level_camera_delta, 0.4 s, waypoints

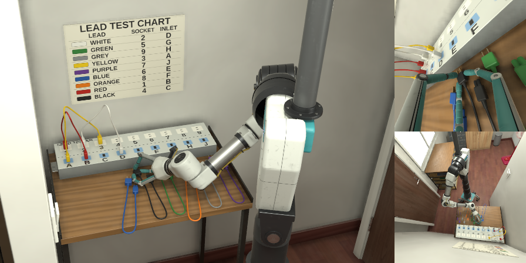R -182 1279 1634, -63 55 55, 41 84 -36, 21, tips 0 -14 197, 18 6 198, -17 6 198. Base. Camera 2116, 2 56 83, 100 -3 0

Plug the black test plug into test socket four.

R511459483500505500481t500509497i478492492m522491492 B500500500
